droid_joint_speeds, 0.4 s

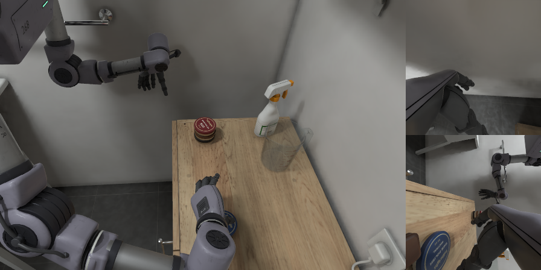R joints 13 30 60 -91 89 22, 484 -288 87, 56 44 -70, -52 85 11, 90, tips 15 -7 124, 25 96 127, 5 101 125, -16 100 121, -39 98 105. L joints -8 -9 109 -27 -113 117, 306 279 38, 13 -25 -96, 57 -77 28, 96, tips 15 12 123, 26 -105 124, 5 -106 125, -16 -106 122, -40 -102 103. Torso joints 548. Camera 389 -617 712, 9 68 -73, 100 -9 4

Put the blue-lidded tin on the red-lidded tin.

[0.14, 0.08, -0.36, -0.01, 0.14, -0.23, 0.06, 0.000, 0.000, 0.000, 0.000, 0.000, 0.000, 0.000, 0.000, 0.000, 0.000, 0.000, 0.000, 0.000, 0.000, 0.000, 0.00, 0.00, 0.00, 0.00, 0.00, 0.00, 0.00, 0.000, 0.000, 0.000, 0.000, 0.000, 0.000, 0.000, 0.000, 0.000, 0.000, 0.000, 0.000, 0.000, 0.000, 0.000, 0.000]
